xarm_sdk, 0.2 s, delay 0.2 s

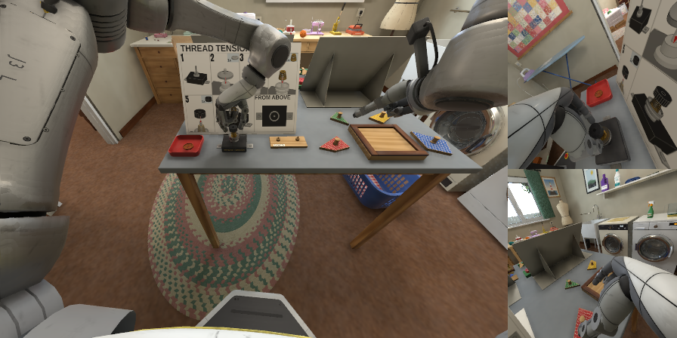R 565 -260 980, 61 35 -71, 49 -87 0, 50, tips 11 5 134, 16 97 136, 6 47 80, -11 43 71. L 605 110 882, 1 0 -100, 35 -94 0, 19, tips 15 -26 134, 16 -75 136, 7 -47 78, -11 -44 70. Base. Head 5 46. Camera 135 5 1180, 69 6 -72, 8 -100 0
right.set_servo_cartesian([565.0, -260.3, 979.6, -179.6, -44.9, 28.9])
right.set_gripper_position(412)
right.move_thumb(11.2, 5.4, 134.2)
right.move_index(16.3, 96.6, 135.6)
right.move_middle(6.3, 47.2, 79.8)
right.move_ring(-10.8, 43.4, 70.9)
left.set_servo_cartesian([605.0, 110.4, 881.9, 179.9, -0.4, 20.5])
left.set_gripper_position(153)
left.move_thumb(14.6, -26.4, 133.6)
left.move_index(16.3, -75.2, 135.5)
left.move_middle(7.1, -47.2, 77.7)
left.move_ring(-10.5, -44.0, 69.9)
base.move(0.0, 0.0, 0.0)
head.move(4.6, 45.8)

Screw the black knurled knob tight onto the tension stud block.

right.set_servo_cartesian([564.9, -260.2, 979.5, -179.6, -44.9, 28.9])
right.set_gripper_position(410)
right.move_thumb(10.8, 5.4, 134.1)
right.move_index(16.4, 96.8, 135.6)
right.move_middle(6.2, 47.2, 79.9)
right.move_ring(-10.8, 43.4, 71.1)
left.set_servo_cartesian([605.6, 110.3, 880.1, 179.9, 0.0, 70.4])
left.set_gripper_position(154)
left.move_thumb(14.9, -26.1, 133.7)
left.move_index(16.3, -75.6, 135.5)
left.move_middle(7.1, -46.5, 79.4)
left.move_ring(-10.6, -43.9, 70.6)
base.move(-0.1, -0.1, 0.0)
